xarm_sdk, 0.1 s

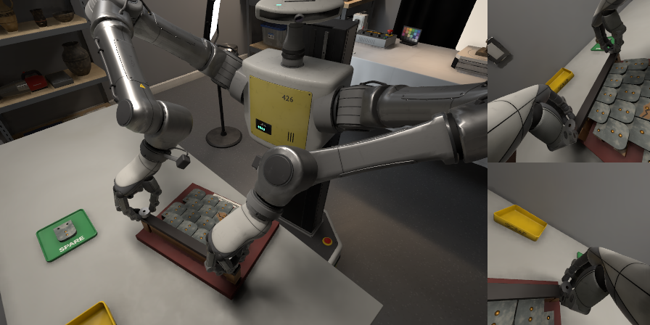R 591 -65 86, -1 -1 -100, 91 -41 0, 17, tips 16 34 134, 26 69 136, 7 67 135, -11 46 61. L 563 187 86, -1 1 -100, -91 41 1, 18, tips 16 -34 134, 25 -68 135, 7 -68 135, -11 -46 60. Base. Camera 771 408 589, -58 -50 -64, -63 78 -4
right.set_servo_cartesian([591.2, -64.9, 85.5, 179.9, 0.8, 65.7])
right.set_gripper_position(142)
right.move_thumb(15.9, 34.2, 133.7)
right.move_index(26.0, 68.9, 135.7)
right.move_middle(6.8, 66.7, 134.8)
right.move_ring(-10.8, 46.3, 60.6)
left.set_servo_cartesian([562.6, 187.3, 85.6, 179.4, 0.3, -114.3])
left.set_gripper_position(147)
left.move_thumb(15.8, -34.0, 134.3)
left.move_index(25.4, -68.3, 135.1)
left.move_middle(7.1, -67.9, 135.1)
left.move_ring(-10.8, -46.3, 60.2)
base.move(0.0, 0.0, 0.0)

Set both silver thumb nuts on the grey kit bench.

right.set_servo_cartesian([591.3, -63.8, 85.7, 180.1, 0.3, 74.2])
right.set_gripper_position(16)
right.move_thumb(15.9, 43.7, 130.6)
right.move_index(24.9, 60.4, 132.7)
right.move_middle(6.7, 63.1, 133.4)
right.move_ring(-10.8, 46.1, 60.6)
left.set_servo_cartesian([562.1, 187.1, 85.8, 179.3, 0.3, -105.7])
left.set_gripper_position(24)
left.move_thumb(15.9, -46.1, 131.2)
left.move_index(24.6, -63.2, 133.9)
left.move_middle(6.9, -62.4, 133.1)
left.move_ring(-10.8, -46.2, 60.3)
base.move(0.0, 0.1, 0.0)
